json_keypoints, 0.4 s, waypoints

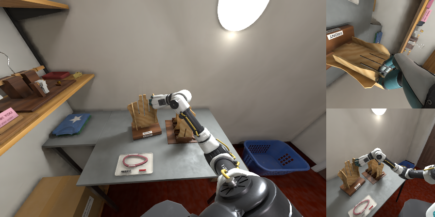R 594 -332 290, 86 -20 -46, 17 98 -11, 1, tips 15 40 124, 21 56 126, 5 55 125, -12 53 121, -27 51 110. Base. Head -33 36. Camera 79 -52 696, 66 -44 -61, -54 -84 1
{"arm": {"points": [490.7, -307.1, 345.4, 592.7, -341.9, 291.5, 596.2, -321.5, 289.1], "thumb": [15.4, 39.7, 124.4], "index": [21.1, 56.3, 125.5], "middle": [4.5, 54.7, 125.3], "ring": [-12.3, 52.6, 120.8], "little": [-27.1, 51.4, 109.6]}, "base": [0.0, 0.0, 0.000], "head": [-0.575, 0.629]}

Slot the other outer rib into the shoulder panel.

{"arm": {"points": [490.8, -308.4, 320.5, 592.9, -342.9, 266.9, 596.4, -323.3, 264.6], "thumb": [14.4, 54.7, 119.4], "index": [20.3, 45.6, 121.5], "middle": [4.7, 50.4, 123.5], "ring": [-12.6, 50.4, 119.9], "little": [-27.1, 52.0, 109.6]}, "base": [-0.1, -0.1, -0.001]}
